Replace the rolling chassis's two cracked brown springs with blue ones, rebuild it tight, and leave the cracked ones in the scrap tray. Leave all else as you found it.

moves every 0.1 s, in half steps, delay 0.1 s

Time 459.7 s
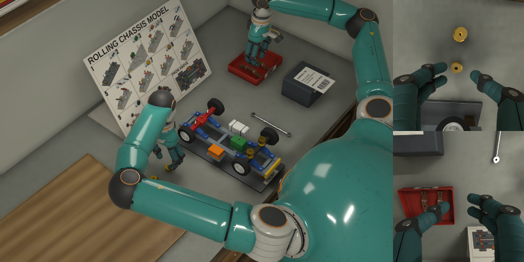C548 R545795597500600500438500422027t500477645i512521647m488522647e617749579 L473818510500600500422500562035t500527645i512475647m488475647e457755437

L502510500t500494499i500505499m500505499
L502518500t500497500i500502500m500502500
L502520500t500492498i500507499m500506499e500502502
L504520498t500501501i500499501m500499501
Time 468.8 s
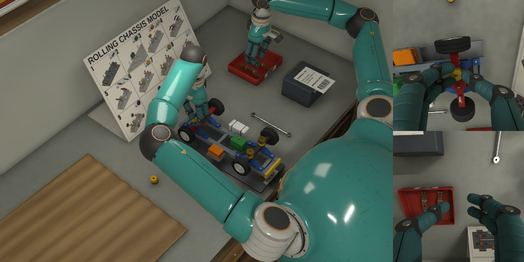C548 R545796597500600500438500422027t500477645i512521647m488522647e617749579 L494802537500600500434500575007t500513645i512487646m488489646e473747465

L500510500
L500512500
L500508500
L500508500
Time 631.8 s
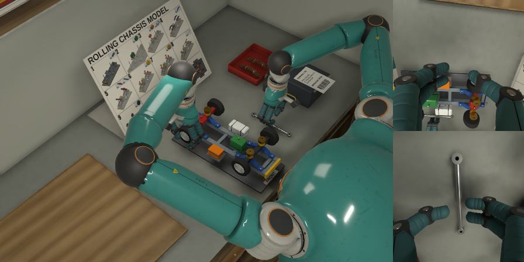C548 R556823555500600500436500423021t500479630i512517631m488518631e626756580 L487788504500600500422500562030t500524645i512478646m488477647e465727432

R502504498t500500499i500500499m500499500
R502508498t500501500i500501500
R500514500i500501500m500501500
R498516500
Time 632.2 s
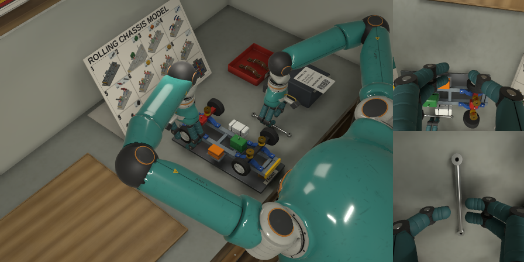C548 R556824555500600500436500423019t500481629i512517630m488517631e626756580 L487788504500600500422500562030t500524645i512478646m488477647e465727432

R498516500e496500500
R500516498
R500514500
R502514500
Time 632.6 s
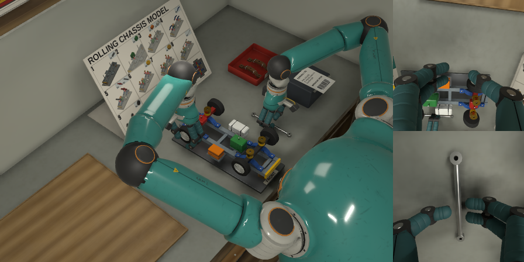C548 R556828555500600500436500423018t500482630i512517630m488517631e625756580 L487788504500600500422500562030t500524645i512478646m488477647e465727432

R500508502
R500506500
R500504500
R500504500
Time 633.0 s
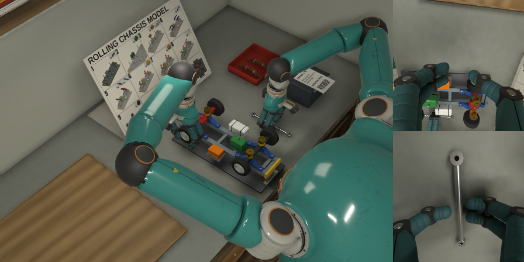C548 R556830555500600500436500423018t500482630i512517630m488517631e625758580 L487788504500600500422500562030t500524645i512478646m488477647e465727432

hold
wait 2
R500502500
R500504500
R500506500
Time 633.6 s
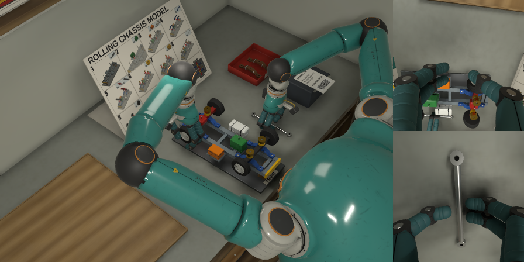C548 R556830555500600500436500423018t500482630i512517630m488517631e625758580 L487788504500600500422500562030t500524645i512478646m488477647e465727432

hold
hold
hold
Rt500505500i500495500m500495500
hold
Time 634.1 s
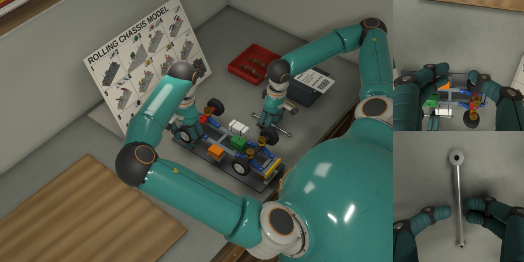C548 R556831555500600500436500423018t500482630i512517630m488517631e625758580 L487788504500600500422500562030t500524645i512478646m488477647e465727432

Rt500505500m500495500
Rt500504500i500495500m500495500
Ri500495500m500495500
Rt500503500m500495500
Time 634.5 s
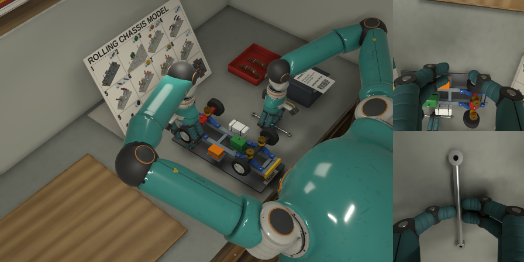C548 R556831555500600500436500423006t500488630i512511630m488511631e625758580 L487788504500600500422500562030t500524645i512478646m488477647e465727432

Rt500499500i500498500m500499500
Rt500501498m500499499
Rt500503497i500499499m500498498
hold
Ri500498499m500497499
Rt500503499
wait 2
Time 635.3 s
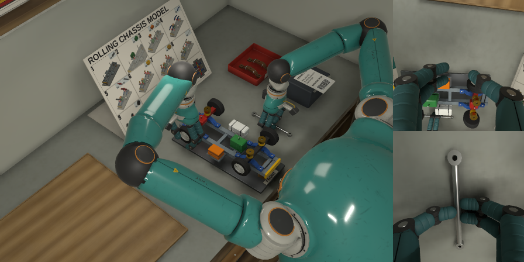C548 R556831555500600500436500423003t500489629i512509630m488509630e625758580 L487788504500600500422500562030t500524645i512478646m488477647e465727432

R500502500
hold
R500504500
hold
R500504500
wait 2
R500500500
R500496500
R498490500
R498486498i500497498
R500484498
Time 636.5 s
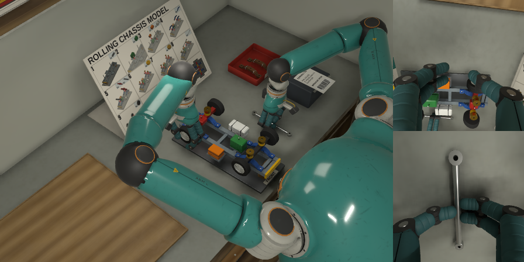C548 R556830555500600500436500423003t500489629i512509630m488509631e625758580 L487788504500600500422500562030t500524645i512478646m488477647e465727432

R500482500
R500484500
R500486500
hold
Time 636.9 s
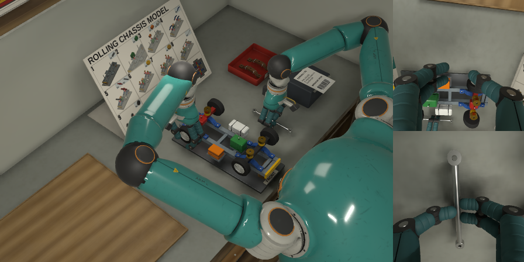C548 R556826555500600500436500423003t500489629i512509630m488509631e625756580 L487788504500600500422500562030t500524645i512478646m488477647e465727432

hold
R500500502
hold
R500498500
R500496500
R500492500
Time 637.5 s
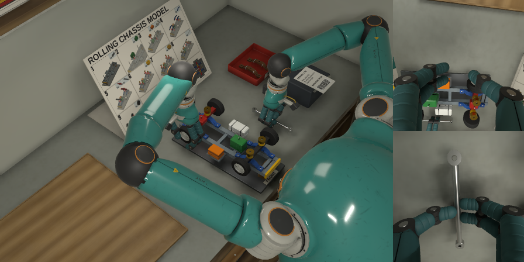C548 R556825555500600500436500423003t500489629i512509630m488509631e626756580 L487788504500600500422500562030t500524645i512478646m488477647e465727432

R500486500
R500482500
R500476500
R498472500
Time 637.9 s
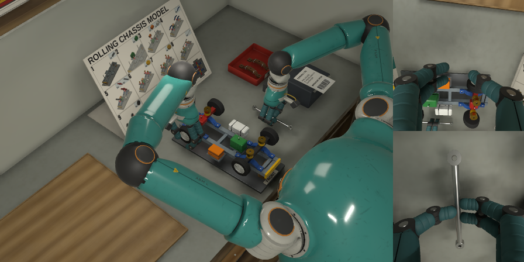C548 R556823555500600500436500423003t500489629i512509630m488509631e626755580 L487788504500600500422500562030t500524645i512478646m488477647e465727432

R496470498
R496466498
R494462499
R492458497
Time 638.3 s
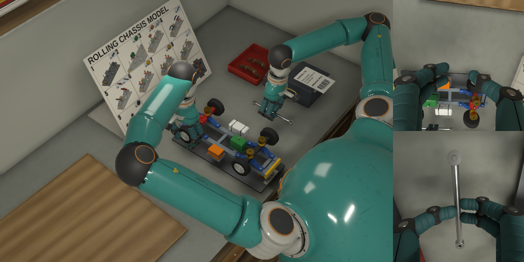C548 R555816555500600500436500423003t500489629i512509630m488509631e626753579 L487788504500600500422500562030t500524645i512478646m488477647e465727432

R491454493
R491452493t500502499i500498499m500497498
R489454493e488480497
R485456493e484480497
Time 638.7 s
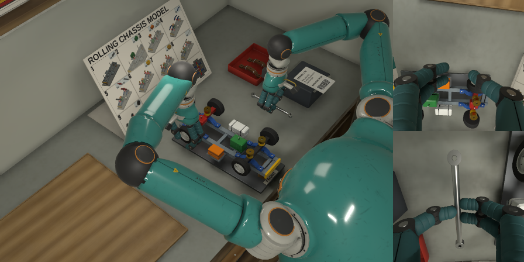C548 R554806554500600500436500423003t500489629i512509630m488509631e624749579 L487788504500600500422500562030t500524645i512478646m488477647e465727432

R481464490e478486500
R477472488
R468480483500498500500
R464492479
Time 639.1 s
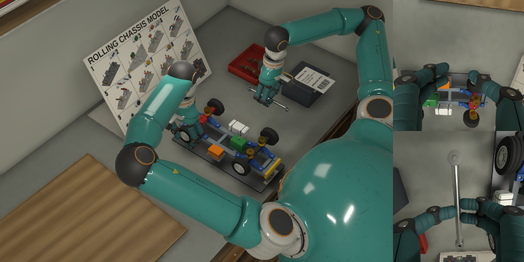C548 R550798551500600500436500423003t500489629i512509630m488509630e619746579 L487787504500600500422500562030t500524645i512478646m488477647e465727432

R460496477
R458500475
R456500476
R456500478500498500500
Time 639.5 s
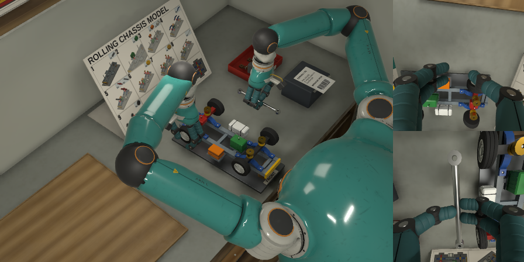C548 R541797546500600500437500423003t500489629i512509630m488509630e608746579 L487788504500600500422500562030t500524645i512478646m488477647e465727432

R458502477
R458502475
R458500475500500502500e455494490
R460498475
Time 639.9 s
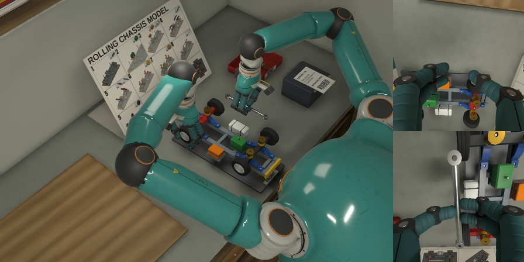C548 R532797541501600500437500422003t500489629i512509630m488509630e597747577 L487788504500600500422500562030t500524645i512478646m488477647e465727432

R458498475500498500500
R456498474
R456504476
R458504477
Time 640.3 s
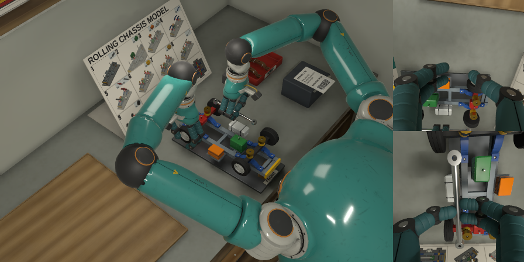C548 R523797535500600500438500422003t500489629i512509630m488509630e586746574 L487788504500600500422500562030t500524645i512478646m488477647e465728432

R464504479500498502500
R470504482
R479508488
R487512493
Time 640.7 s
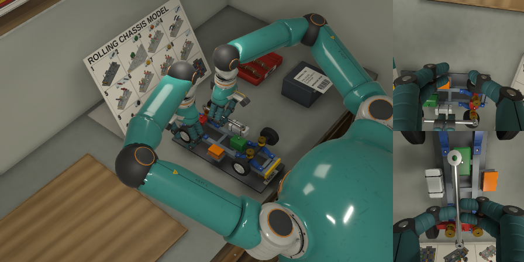C548 R515798531500600500439500421003t500489629i512509630m488509630e578747570 L487788504500600500422500562030t500524645i512478646m488477647e465728432

R494516497
R496516500
R498514500
R500512500
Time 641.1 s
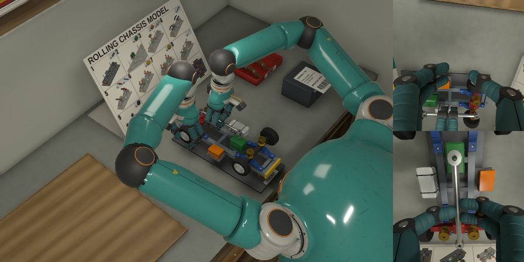C548 R513801530500600500439500421003t500488629i512509630m488509630e576749570 L487788504500600500422500562030t500524645i512478646m488477647e465728432

R502510500
R502508502
hold
hold
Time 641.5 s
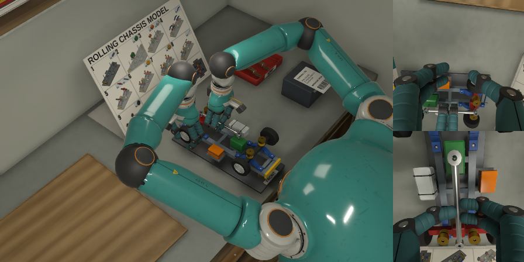C548 R513803530500600500439500421003t500488629i512509630m488509630e576750570 L487788504500600500422500562030t500524645i512478646m488477647e465728432

hold
R500500500
R500502500
R500504502
R500504502
R500504500500502500500e502496500
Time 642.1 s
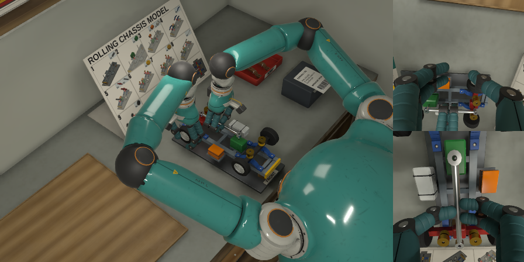C548 R513803530500600500439500421003t500488629i512509630m488509630e576750570 L487788504500600500422500562030t500524645i512478646m488477647e465728432

R500504498e500494498
R500504500
R500506500
R500504500
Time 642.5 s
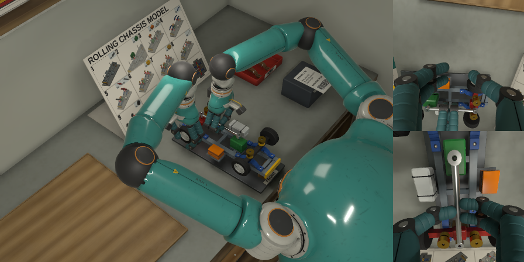C548 R513804530500600500438500422003t500488629i512509630m488509630e576750570 L487788504500600500422500562030t500524645i512478646m488477647e465728432

R502504500
R502504500
hold
R500502500
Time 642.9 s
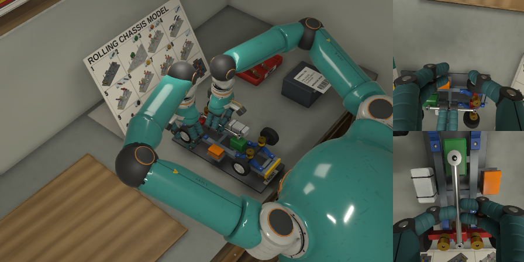C548 R513805530500600500438500422003t500488629i512509630m488509630e576750570 L487788504500600500422500562030t500524645i512478646m488477647e465728432

hold
hold
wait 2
R498502498
R498504498
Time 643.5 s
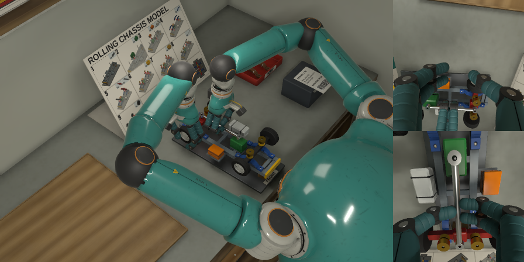C548 R513805530500600500438500422003t500488629i512509630m488509630e576750570 L487788504500600500422500562030t500524645i512478646m488477647e465728432

R500506500
R502504500
R502504500
R500504500
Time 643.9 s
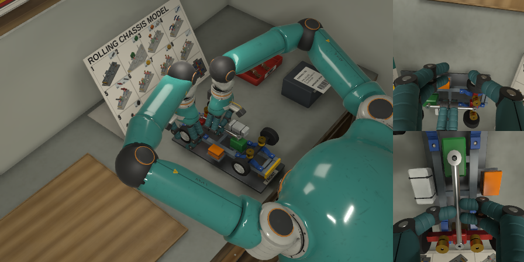C548 R513806530500600500438500422003t500488629i512509630m488508630e576751570 L487788504500600500422500562030t500524645i512478646m488477647e465728432

R500504500
R500504500
hold
hold
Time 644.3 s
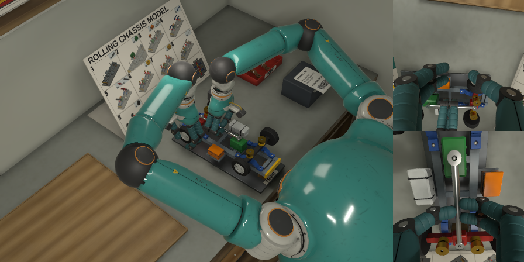C548 R513807530500600500438500422003t500488629i512509630m488508630e576751570 L487788504500600500422500562030t500524645i512478646m488477647e465728432

Rm500498499
Rt500501500i500499500m500499500
R500500500t500499500i500501500m500501500
Rt500497500i500502500m500502500
Rt500496500i500504500m500504500
Rt500495500i500505500m500505500
Rt500490500i500512500m500512500
hold
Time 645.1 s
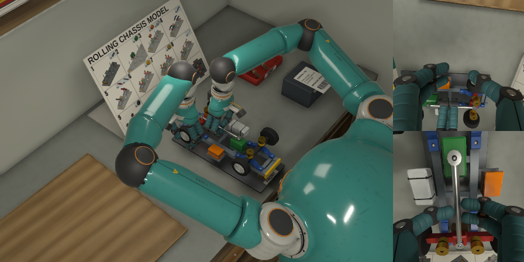C548 R513807530500600500438500422010t500485630i512512630m488512630e576751570 L487788504500600500422500562030t500524645i512478646m488477647e465728432

Ri500508501
Rt500498500
hold
hold
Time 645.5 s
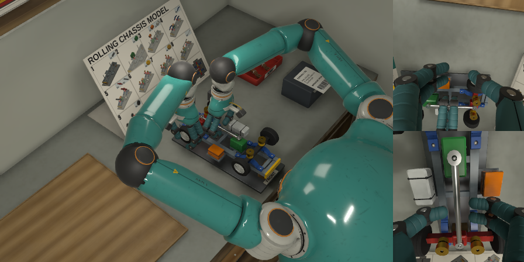C548 R513807530500600500438500422029t500476629i512522631m488522630e576751570 L487788504500600500422500562030t500524645i512478646m488477647e465728432

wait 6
R500498500
R500494500
R500490500
R500486500
R500482500
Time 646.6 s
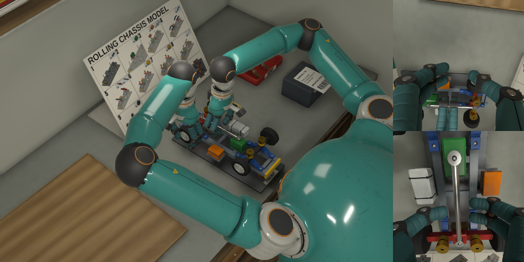C548 R513806530500600500438500422029t500476630i512522631m488522630e576751570 L487788504500600500422500562030t500524645i512478646m488477647e465728432

R500476500
R500468500
R500460498
R500456498
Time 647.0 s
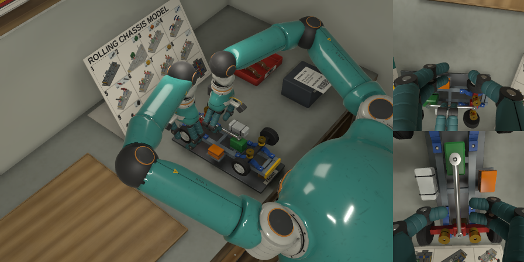C548 R513801530499600500438500422029t500476630i512522631m488522630e576748570 L487788504500600500422500562030t500524645i512478646m488477647e465728432

R500454496
R502454498
R500458500
R500466502e501478494
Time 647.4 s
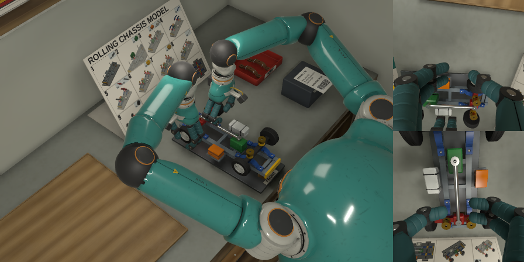C548 R513791529500600500438500422029t500476630i512522631m488522630e576744568 L487788504500600500422500562030t500524645i512478646m488477647e465728432

R498476500e502482496
R500486500
R500498500
hold
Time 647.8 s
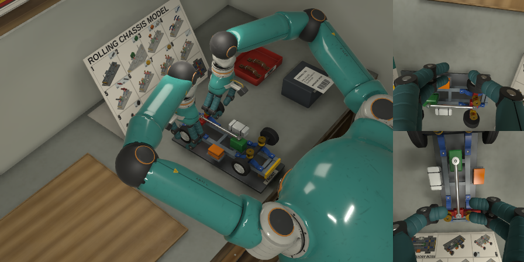C548 R513785529500600500438500422029t500476630i512522631m488522630e576741567 L487788504500600500422500562030t500524645i512478646m488477647e465727432

hold
R508498505t500497500i500503500m500504500 L495496490500504500500t500504500i500495500m500496500
R519496512500502500500t500489502i500512503m500512503 L488494479500508500500t500513500i500487500m500488500
R534494519t500486508i500520514m500520514 L483492465500512500500t500520500i500479500m500480500
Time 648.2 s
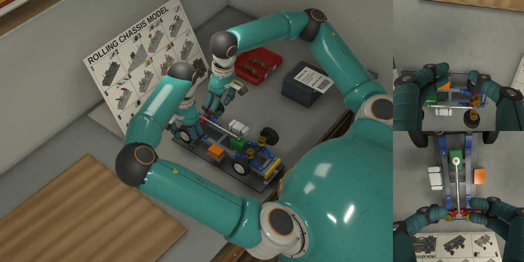C548 R514785530500600500438500422030t500476629i512523631m488523630e577741568 L487788503500600500422500563031t500525645i512477646m488476647e465727432

R542494525500504500500t500478515i500520514m500520514 L478492456500516500500t500525500i500474500m500475500
R549490530500506500500t500474513i500527511m500527511 L474490448500518500500t500527500i500472500m500473499
R553488534500506498500t500477507i500520504 L471488442500520500500m500480499
R555488534500506498500t500486502m500513502 L473486442500520500500
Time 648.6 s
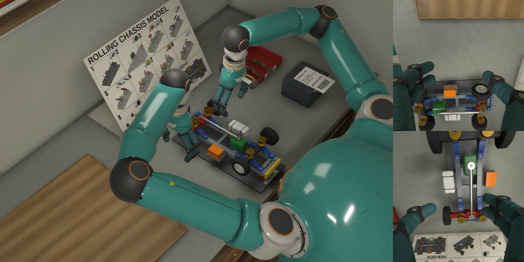C548 R522784535499600500436500424078t500452643i512547645m488547645e586740572 L482786494500600500430500571084t500551646i512450647m488451647e463728422

R557490533500506500500e563494515 L471486444498520500500
R555488534500506500500e565494513 L469486444498520500500
R555488534e563494509 L469484442500520500500
R553488534500504498500 L469484442500520500500
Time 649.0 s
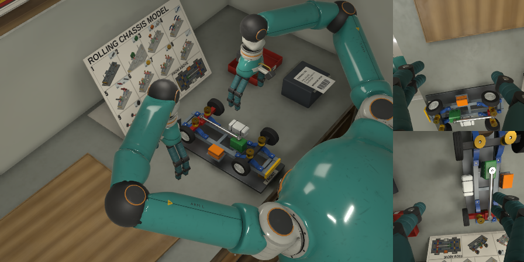C548 R534781543499600500432499426104t500439645i512560647m488560647e600740575 L476783481500600500442500581105t500561646i512439647m488440647e462730408

R553488532500506498500 L471484444498520500500
R553488534500508500500 L473486446498520500500
R553488532500506500500 L478488452500518500500
R551488532500504498500 L483490461500514500500
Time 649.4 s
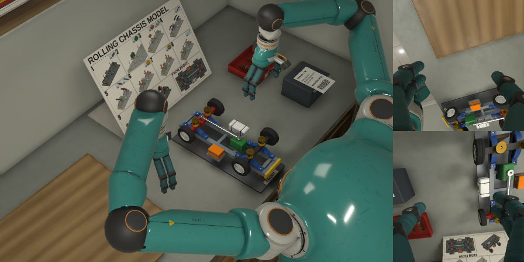C548 R546779550499600500429500429105t500439645i512561646m488561647e613739577 L470779469500600500455500589105t500562646i512439647m488439647e463732395

R547490528500504498500 L486494475498508500500
R536492523500504500500 L491498489498504500500
R523494516
R511496507
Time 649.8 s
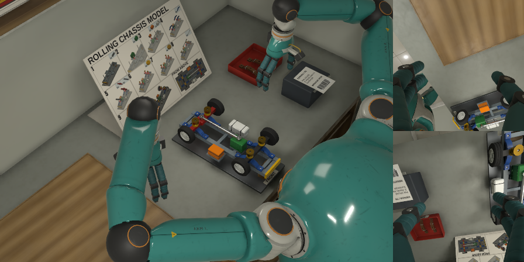C548 R556776556499600500427499432105t500439645i512561646m488561647e625740576 L467778463500600500462500592105t500562646i512439647m488439647e464734390

hold
L500500500
hold
hold
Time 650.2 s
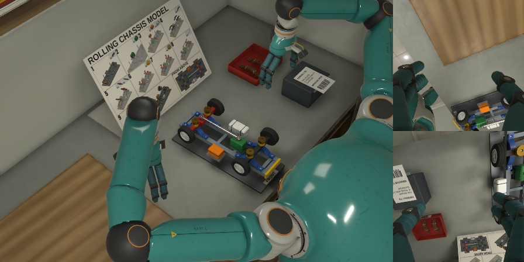C548 R557776557500600500427500432105t500439645i512561646m488561647e626740576 L467778463500600500462500592105t500562646i512439647m488439647e464734390

hold
hold
hold
hold
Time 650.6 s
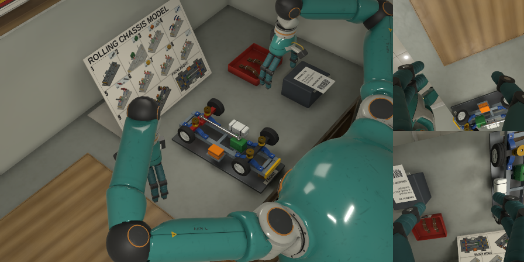C548 R557776557500600500427500432105t500439645i512561646m488561647e626740576 L467778463500600500462500592105t500562646i512439647m488439647e464734390

hold
hold
hold
hold
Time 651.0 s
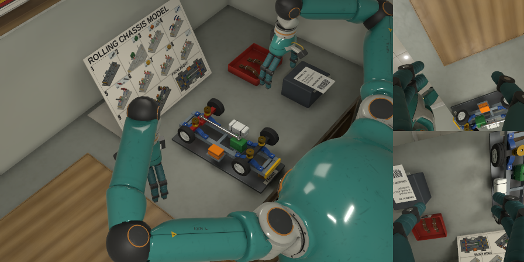C548 R557776557500600500427500432105t500439645i512561646m488561647e626740576 L467778463500600500462500592105t500562646i512439647m488439647e464734390

done
